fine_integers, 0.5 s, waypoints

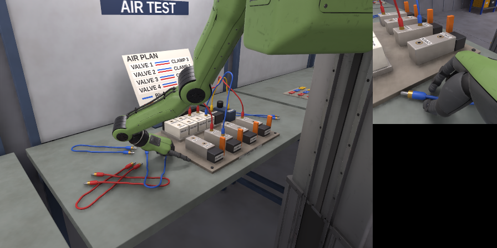R 244 -470 864, -19 -50 -85, -95 31 4, 1, tips 19 32 125, 21 64 126, 6 33 91, -17 145 98. Base. Camera 304 396 1361, -15 -91 -39, -99 16 0
24386,-47009,86436,15618,-21244,4072,125,1933,3224,12460,2132,6378,12561,556,3320,9127,-1732,14458,9757,0,0,0

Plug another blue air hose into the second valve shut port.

24334,-46891,86092,15523,-21306,4038,134,1935,3234,12459,2134,6423,12578,557,3320,9134,-1729,14460,9753,-1,0,3
